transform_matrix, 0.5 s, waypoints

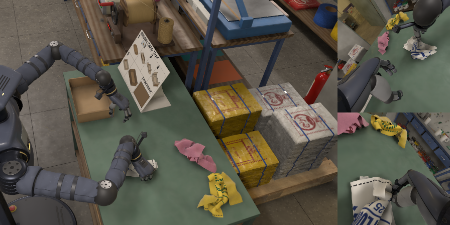R 607 -182 858, 2 6 -100, 56 -82 -4, 0, tips 13 38 125, 24 50 126, 7 49 126, -10 40 62, -21 40 56. L 548 94 1003, -13 -3 -99, -81 57 9, 50, tips 15 -14 124, 24 -80 126, 6 -80 125, -10 -40 66, -21 -39 60. Base. Camera 226 -1037 2270, 33 62 -72, 93 -36 11
right matrix: 0.825 0.564 0.024 0.607 0.562 -0.825 0.061 -0.182 0.054 -0.037 -0.998 0.858; gripper: 0.000; thumb: 0.013 0.038 0.125; index: 0.024 0.050 0.126; middle: 0.007 0.049 0.126; ring: -0.010 0.040 0.062; little: -0.021 0.040 0.056
left matrix: -0.566 -0.815 -0.126 0.548 -0.819 0.573 -0.027 0.094 0.094 0.088 -0.992 1.003; gripper: 0.050; thumb: 0.015 -0.014 0.124; index: 0.024 -0.080 0.126; middle: 0.006 -0.080 0.125; ring: -0.010 -0.040 0.066; little: -0.021 -0.039 0.060
base: 0.000 0.000 0.000

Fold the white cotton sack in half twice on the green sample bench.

right matrix: 0.825 0.565 0.023 0.608 0.563 -0.824 0.059 -0.182 0.053 -0.036 -0.998 0.919; thumb: 0.017 0.063 0.115; index: 0.021 0.038 0.121; middle: 0.005 0.038 0.119; ring: -0.010 0.041 0.058; little: -0.021 0.041 0.052
left gripper: 0.051; index: 0.024 -0.079 0.125; little: -0.021 -0.039 0.059
